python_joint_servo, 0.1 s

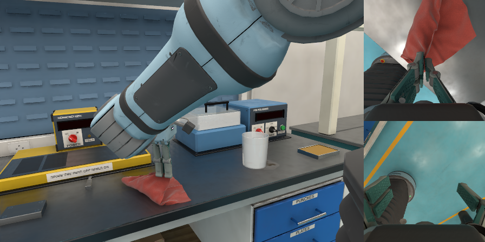R joints 68 21 46 9 -115 -16, 521 -387 180, 0 0 -100, 0 -100 0, 120. L joints 21 54 81 51 -104 87, 361 507 74, 2 2 -100, 100 8 2, 2. Torso joints 343. Camera -171 233 339, 90 37 -21, 37 -93 -4
right.servo_j([1.187, 0.375, 0.802, 0.151, -2.010, -0.285])
right.gripper.move(0.120)
left.servo_j([0.361, 0.944, 1.409, 0.884, -1.815, 1.515])
left.gripper.move(0.002)
torso.move(0.343)

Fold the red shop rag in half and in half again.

left.servo_j([0.354, 0.929, 1.448, 0.892, -1.839, 1.392])
left.gripper.move(0.000)
